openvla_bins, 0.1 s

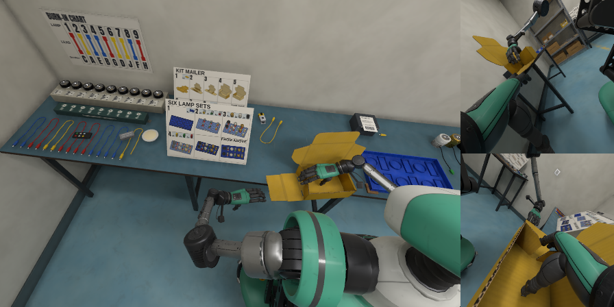R 399 144 1033, -34 55 76, -94 -13 -32, 96, tips 15 -12 123, 21 103 125, 4 106 125, -13 107 122, -28 103 103. L 100 261 1070, 45 45 77, -88 37 30, 96, tips 15 36 107, 21 -130 107, 4 -130 108, -13 -131 104, -31 -125 83. Base. Camera 1746, 5 -57 -82

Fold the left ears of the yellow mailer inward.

128 128 128 128 128 128 255 128 128 128 128 128 128 128 128 128 128 128 128 128 128 128 128 128 128 128 128 128 255 128 128 128 128 128 128 128 128 128 128 128 128 128 128 128 128 128 128
